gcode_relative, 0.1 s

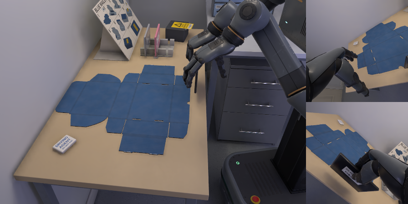R 449 -106 140, 0 1 -100, 99 -17 0, 4, tips 17 34 123, 24 55 125, 6 53 124, -13 51 121. L 492 125 232, 0 0 -100, -100 0 0, 96, tips 17 13 122, 29 -106 123, 6 -107 125, -18 -107 121. Base. Camera 737 796 699, -9 -77 -63, -99 14 -3

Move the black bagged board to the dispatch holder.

T1 G91 G1 X5.3 Y-21.1 Z3.1 A-0.3 B0.2 C0.2 S0.0
